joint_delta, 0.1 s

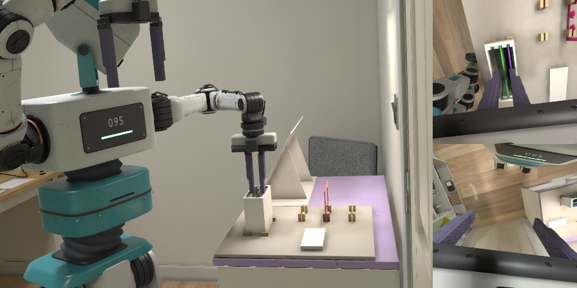R joints 141 17 -82 81 -41 115 -101, 300 -55 1348, 0 0 -100, 0 100 0, 128. L joints 91 104 -90 134 91 -91 -37, 266 414 974, 0 0 -100, 92 39 -1, 21. Torso joints 404. Base. Camera 1144 -856 1396, -62 77 -18, 79 61 -9

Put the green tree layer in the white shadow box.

L500500500500500500500502 B500500500
